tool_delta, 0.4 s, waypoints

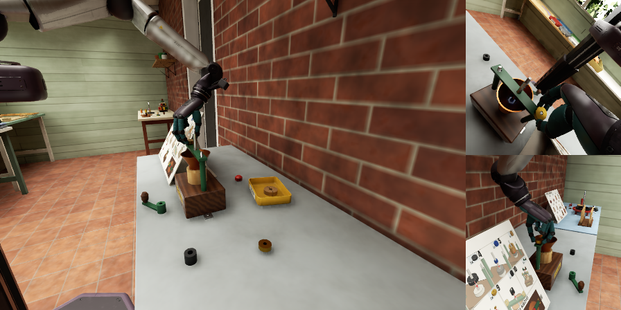R -145 159 672, 2 100 -1, -77 1 -64, 21, tips 12 28 124, 25 64 125, 7 65 126, -10 43 56, -22 41 51. Base. Camera 348, 0 31 95, 100 2 0

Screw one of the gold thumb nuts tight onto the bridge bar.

R501501500498498573485t510519494i498491497m499488496r500500500l500500500 B500500500
